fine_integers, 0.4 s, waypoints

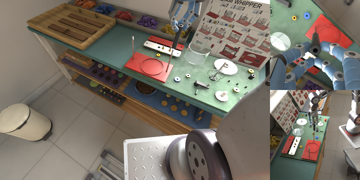R 755 -27 279, 2 -1 -100, -11 99 -1, 14, tips 18 -14 147, 18 17 146, -18 4 147, -18 -7 147. Head -5 56. Camera 301 184 534, 55 -5 -83, -9 -100 0
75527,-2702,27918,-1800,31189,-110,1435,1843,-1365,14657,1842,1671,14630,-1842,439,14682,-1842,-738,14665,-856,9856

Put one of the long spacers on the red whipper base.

75540,-2703,26613,-1799,31174,-115,49,1843,-925,14508,1842,1096,14422,-1842,-302,14353,-1842,-4,14358,-850,9856
